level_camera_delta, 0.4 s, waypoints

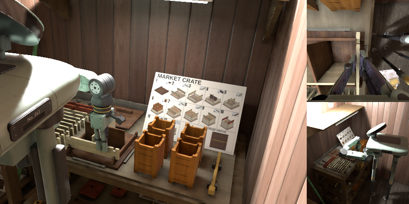R -157 571 842, 0 100 0, -34 0 -94, 8. Base. Camera 663, 2 41 91, 100 -6 0

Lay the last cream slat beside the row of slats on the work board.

R495450496500500500492 B500500500
